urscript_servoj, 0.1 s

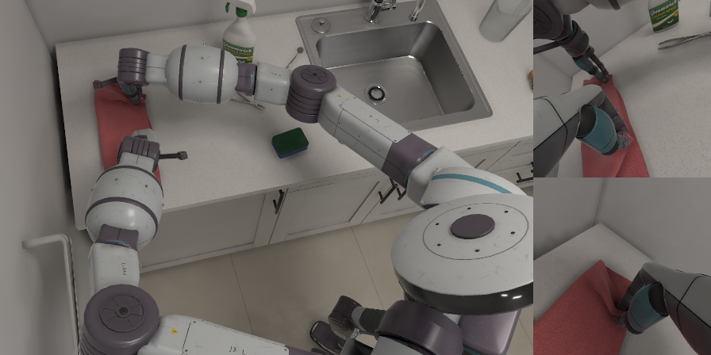R joints 95 21 -69 53 42 -83 73, 974 -211 29, -12 11 -99, 72 -67 -16, 0, tips 20 44 153, 25 65 155, 5 63 153. L joints 122 21 -120 86 89 -37 26, 796 -54 41, -8 8 -99, -73 68 11, 0, tips 19 -45 154, 26 -65 155, 7 -64 154. Torso joints 489. Camera 322 365 1300, 13 -40 -91, -86 -50 10
servoj([1.6566, 0.3716, -1.2053, 0.9258, 0.7376, -1.4537, 1.2693]) # right
rq_move(255) # right
set_thumb([0.020, 0.044, 0.153]) # right
set_index([0.025, 0.065, 0.155]) # right
set_middle([0.005, 0.063, 0.153]) # right
servoj([2.1353, 0.3660, -2.0903, 1.5002, 1.5465, -0.6416, 0.4503]) # left
rq_move(255) # left
set_thumb([0.019, -0.045, 0.154]) # left
set_index([0.026, -0.065, 0.155]) # left
set_middle([0.007, -0.064, 0.154]) # left
set_torso([0.489])

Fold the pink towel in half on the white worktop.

servoj([1.6540, 0.3726, -1.2052, 0.9309, 0.7368, -1.4553, 1.2728]) # right
set_thumb([0.025, 0.075, 0.142]) # right
set_index([0.029, 0.045, 0.146]) # right
set_middle([0.007, 0.056, 0.150]) # right
servoj([2.1300, 0.3756, -2.1113, 1.5186, 1.4404, -0.5395, 0.5398]) # left
set_thumb([0.025, -0.077, 0.141]) # left
set_index([0.029, -0.045, 0.146]) # left
set_middle([0.007, -0.055, 0.150]) # left
